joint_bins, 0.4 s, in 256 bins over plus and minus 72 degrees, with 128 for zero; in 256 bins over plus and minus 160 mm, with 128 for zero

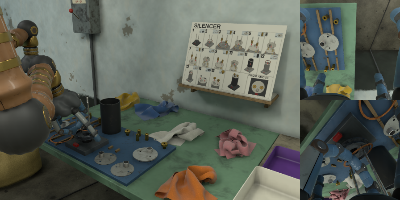R joints 78 15 -130 108 -7 -85 54, 485 10 94, 37 -1 -93, 93 0 37, 0, tips 0 -8 162, 117 0 177, 0 8 163, -117 0 176. L joints -16 1 28 112 0 -112 -58, 517 331 168, 0 0 -100, -70 72 0, 195, tips 0 110 179, 110 0 179, 0 -110 179, -110 0 179. Torso joints 621. Base. Camera -64 -776 540, 74 58 -33, 61 -79 0

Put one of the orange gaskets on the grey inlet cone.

123 131 127 126 129 131 134 0 128 128 128 130 128 127 128 128 128 126 128 127 128 128 128 128 128 128 128 255 128 128 128 128 128 128 128 128 128 128 128 128 129 128 128 128
